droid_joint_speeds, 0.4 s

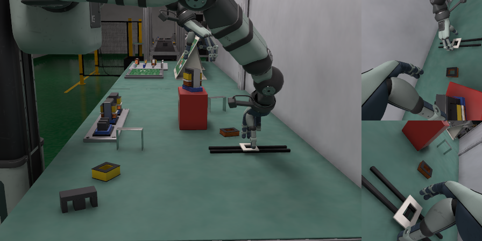R joints 92 11 37 65 1 -32 -97, 537 -30 33, -1 0 -100, 1 100 0, 77, tips 12 -5 104, 20 84 105, 5 84 105, -8 34 55. L joints 149 -10 -30 137 -48 10 -41, 417 209 233, -1 1 -100, -88 47 1, 80, tips 13 7 104, 20 -85 105, 6 -86 105, -8 -34 55. Torso joints 839. Base. Camera 307 -981 342, 4 97 -26, 100 -4 1

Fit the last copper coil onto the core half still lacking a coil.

[0.00, -0.01, 0.00, -0.01, 0.00, 0.00, -0.01, 0.05, 0.000, 0.000, 0.000, 0.000, 0.000, 0.000, 0.000, 0.000, 0.000, 0.000, 0.000, 0.000, -0.05, -0.19, 1.14, -0.59, 1.46, 0.05, 1.77, 0.01, 0.000, 0.000, 0.000, 0.000, 0.000, 0.000, 0.000, 0.000, 0.000, 0.000, 0.000, 0.000, -0.003, 0.000, 0.000, 0.000]
